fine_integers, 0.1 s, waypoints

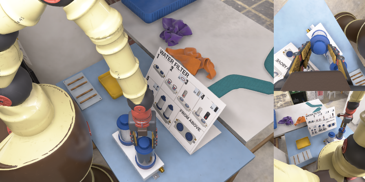R 388 -167 208, 0 0 -100, -93 37 0, 57. Camera 250 -620 1134, 17 59 -79, 93 -35 -6
38789,-16683,20792,17670,-25933,25,5746

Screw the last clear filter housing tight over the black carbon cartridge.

38737,-16666,20804,27509,-15143,-76,5747
